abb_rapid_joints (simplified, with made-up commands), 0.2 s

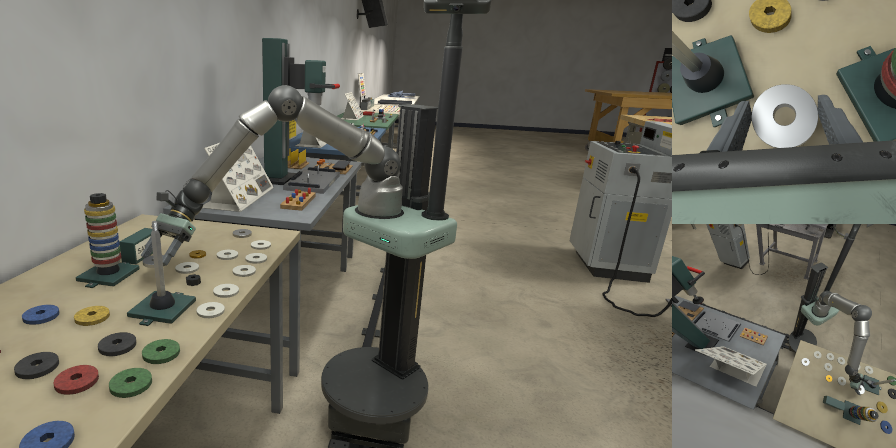R joints 19 54 -10 87 94 35 60, 725 -207 80, 70 21 -68, 29 -96 0, 67. Torso joints 541. Base. Camera 1192 971 601, -66 -68 -33, -72 69 3
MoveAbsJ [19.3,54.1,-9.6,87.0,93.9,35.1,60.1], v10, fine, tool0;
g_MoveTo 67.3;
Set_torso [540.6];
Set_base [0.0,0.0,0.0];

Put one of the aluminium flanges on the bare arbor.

MoveAbsJ [17.1,49.0,-10.8,87.6,87.6,35.5,68.0], v300, fine, tool0;
g_MoveTo 57.3;
Set_base [-0.1,0.0,0.0];
